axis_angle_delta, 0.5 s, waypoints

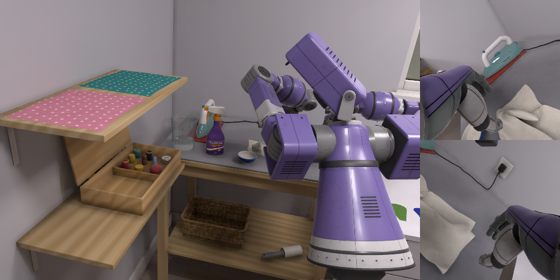R 492 -158 112, 5 0 -100, 99 -10 5, 41, tips 15 19 125, 21 74 125, 4 75 126, -12 75 122. L 557 95 124, 12 23 -96, -55 -80 -26, 56, tips 15 -11 124, 21 -82 126, 4 -82 125, -13 -83 122. Base. Camera -860 556 676, 91 -12 -40, -11 -99 6

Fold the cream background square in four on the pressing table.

right position: 0.0 0.0 0.0; thumb: 0.0 0.0 0.0; index: 0.0 0.0 0.0; middle: 0.0 0.0 0.0; ring: 0.0 0.0 0.0
left position: -0.2 -0.4 0.4; rotation: -0.46 0.29 -0.84 19.0; thumb: -0.1 0.1 0.0; index: 0.0 -0.1 0.0; ring: 0.0 0.0 0.0
base: 0.0 0.0 0.0
